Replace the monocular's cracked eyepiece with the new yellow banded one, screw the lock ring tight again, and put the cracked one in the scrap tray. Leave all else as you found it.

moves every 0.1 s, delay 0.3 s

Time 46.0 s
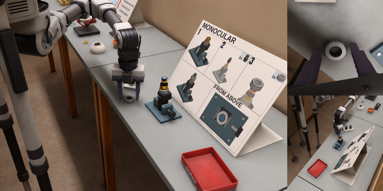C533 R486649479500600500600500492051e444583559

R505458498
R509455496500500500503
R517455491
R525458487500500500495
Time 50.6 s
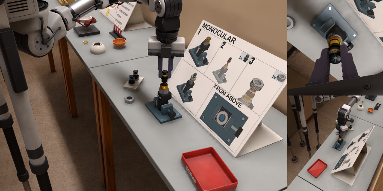C533 R517617464500600500600500492018e468566540

hold
hold
R502499495
R503499490
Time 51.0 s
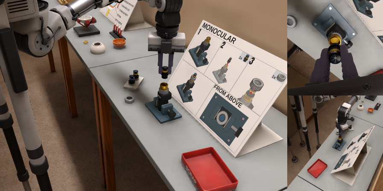C533 R517614464500600500600500492018e468564540

R505499485
R507499481
R509498476
R511498472
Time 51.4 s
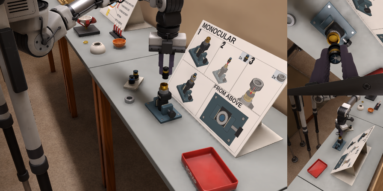C533 R518614462500600500600500492018e469564538

R512499468
R513499464
R515499461
R516500458
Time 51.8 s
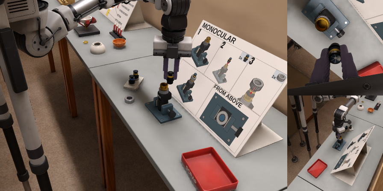C533 R521613452499600500600501492018e476563530

R516503455
R517505454
R518506454
R517508454
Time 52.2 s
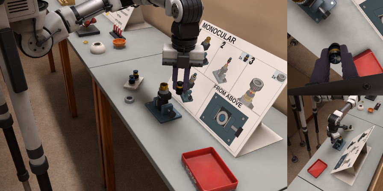C533 R527613435499600500600501492018e486562515

R517512455
R518517457
R516523461
R513528466
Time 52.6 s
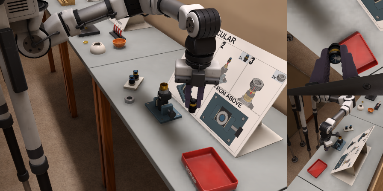C533 R534616415499600500600501492018e494564496

R510533475
R508535484
R506534490
R503532494
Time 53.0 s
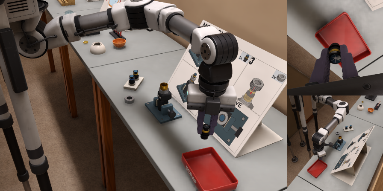C533 R541625398499600500600501492018e498570477

R501527497
R500523500
R500517500
R500512500
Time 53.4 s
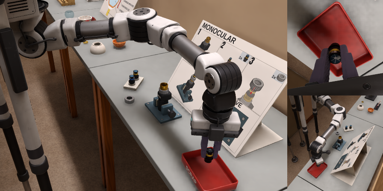C533 R543639393499600500600501492018e499578472

R500506500
hold
hold
R500501500500500500519
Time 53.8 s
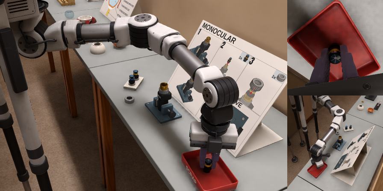C533 R543647393500600500600500492018e500582472

hold
hold
hold
hold
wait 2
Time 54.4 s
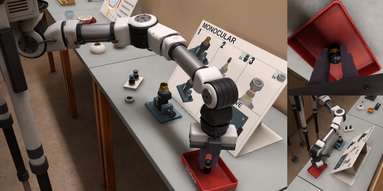C533 R543648393500600500600500492024e500582472

hold
R500496500
R500492500
R500488500
R500485501
R500481502
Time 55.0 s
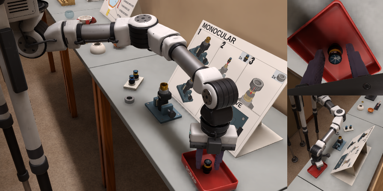C533 R543647393500600500600500492037e500582472

R499478503
R498476505
R496474507
R495472510
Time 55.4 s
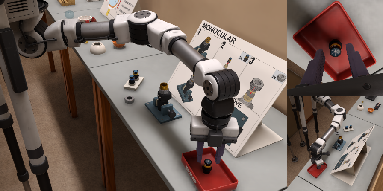C533 R543641393500600500600500492037e499578472

R494471514
R491473520
R489474525
R487476530
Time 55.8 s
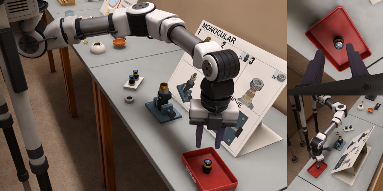C533 R542630396500600500600500492037e498572476

R485478534
R484480538
R482482540
R481485542
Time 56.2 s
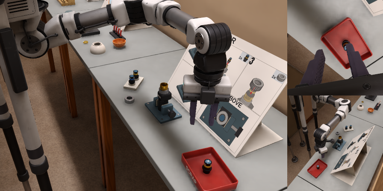C533 R537618406500600500600500492037e496566487

R480487544e481496542
R480490546
R479491547
R479492547
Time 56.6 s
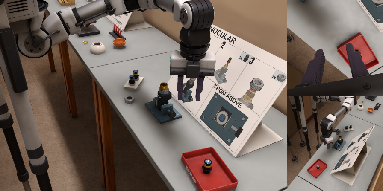C533 R530611424500600500600500492037e490561505

R478494548
R478497549
R479499549
R480501548
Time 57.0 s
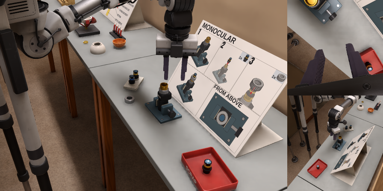C533 R521606444500600500600499492037e480560524

R482503547
R482504547
R481505546
R480507545
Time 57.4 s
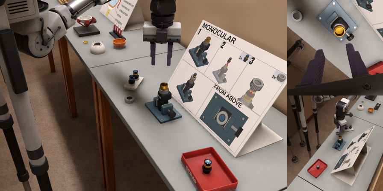C533 R512606465500600500600500492037e465561541

R480509544e456505522
R481510542e454498517
R482512539
R485515536
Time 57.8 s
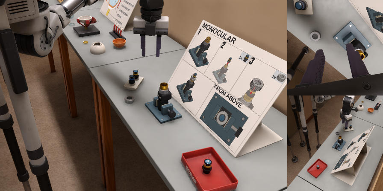C533 R504608485500600499600500492037e448566554

R487518533
R488521529
R490523524
R493524519
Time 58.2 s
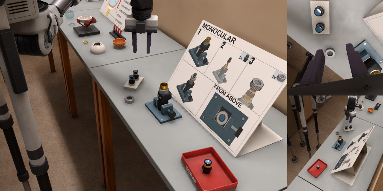C533 R497613502500600500600500492037e429569561

R495524514
R497523509
R498521506
R498519504
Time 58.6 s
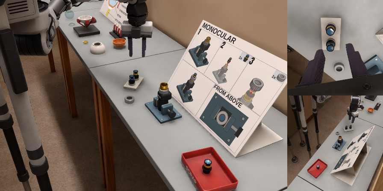C533 R493623513500600500600500492037e419576564

R499517502
R499513500
R499509500
R499505499
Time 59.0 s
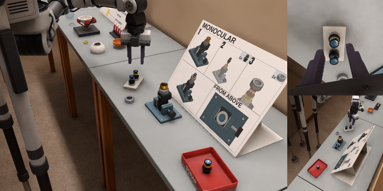C533 R492632516500600500600500492037e416581565

hold
hold
hold
R501504500500500500503
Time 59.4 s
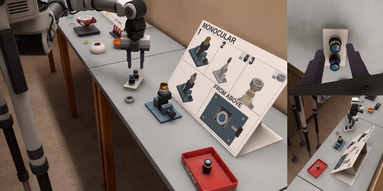C533 R491637516500600500600500492037e416584565

R501509500500500500495
R500514500
R499515500500500500493
R499514500501500500504
R500511500
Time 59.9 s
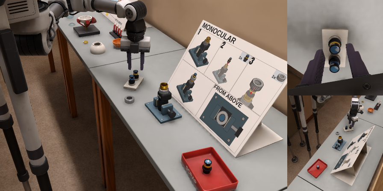C533 R492639516500600500600500492037e416584565

R500507500500500500500
hold
hold
R500500500500500500470
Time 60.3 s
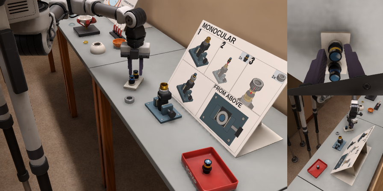C533 R491644516500600501600500492030e416587565

hold
hold
hold
hold
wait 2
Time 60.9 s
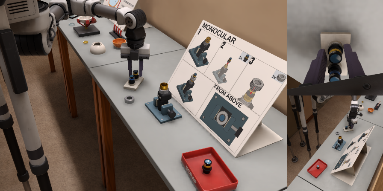C533 R491645516500600500600500492030e416587565

hold
R500497500
R501494500
R501491500
R500488499
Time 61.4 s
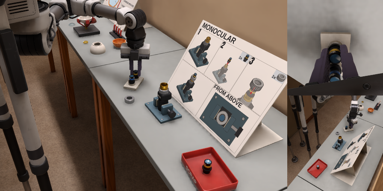C533 R491645516500600500600500492018e416587565

R500483499
R500479499
R501476499
R502473497
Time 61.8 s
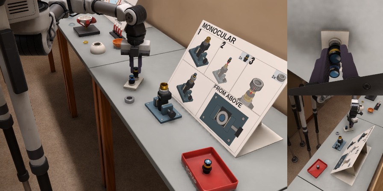C533 R491641515500600500600500492018e416585565

R503471493
R505471489
R509471483
R512471476
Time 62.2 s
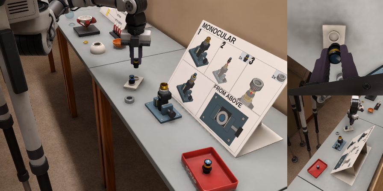C533 R492630514500600500600500492018e417580565

R517474468
R520478463
R521484458
R521489456
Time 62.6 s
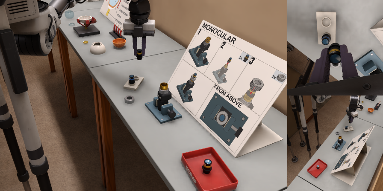C533 R496617506500600500600500492018e425572562

R521492456
R522495457
R521498459
R519501462
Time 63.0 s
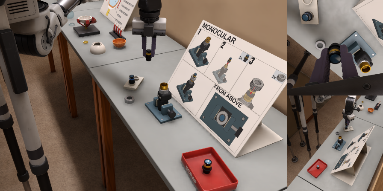C533 R505611487499600501600501492018e443564555

R517506467
R515512473
R510514483
R505514492
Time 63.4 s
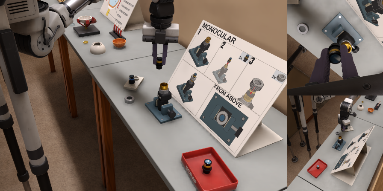C533 R513610470499600501600501492018e460560544

R501512497
R500510500
R500506500
hold
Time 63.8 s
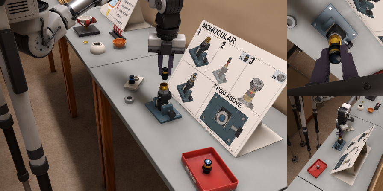C533 R517616464499600500600501492018e467562539

hold
hold
R500502501
R500504501
R500505501
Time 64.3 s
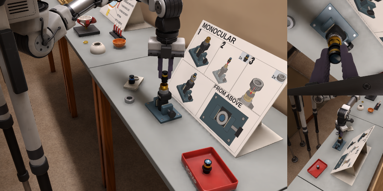C533 R517618464500600500600500492018e468563539

R500504501
hold
hold
hold
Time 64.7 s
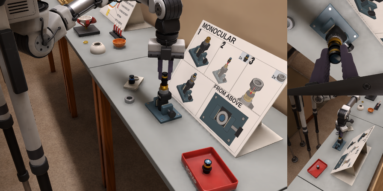C533 R517620464500600500600500492018e468564539

R500501500
R499502500
R499503499
R500504500
R500505500
R500505500
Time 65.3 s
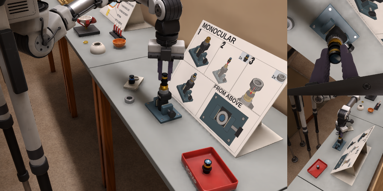C533 R517620464500600500600500492018e467564540

R500505500
R500505500
R500505500
R500505500
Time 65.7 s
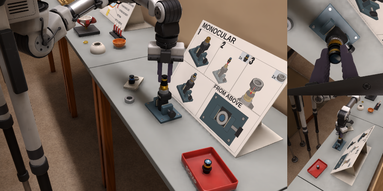C533 R517622464500600500600500492018e468565540

hold
hold
R500502500
R500501500500500500521
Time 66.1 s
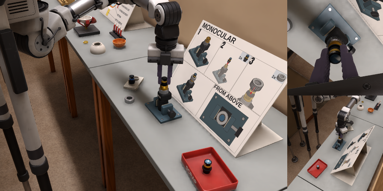C533 R517624464500600500600500492018e468566540

hold
hold
hold
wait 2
R500495500
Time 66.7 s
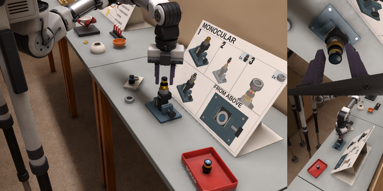C533 R517624464500600500600500492039e468566540

R499489500
R498482500
R496477502
R491473505
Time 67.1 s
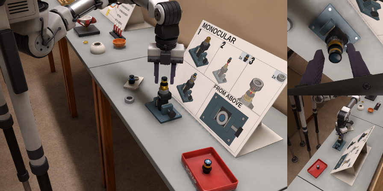C533 R517623464500600500600500492039e468566540

R484472509500500500503
R474481513
R465494517500500500507
R462509519
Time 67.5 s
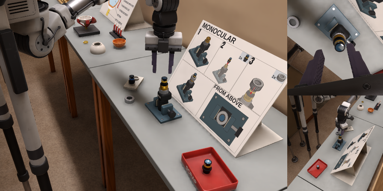C533 R514612465500600500600500492039e465561540

R463520519500500501510
R467531517
R472538514500500500503
R479541510
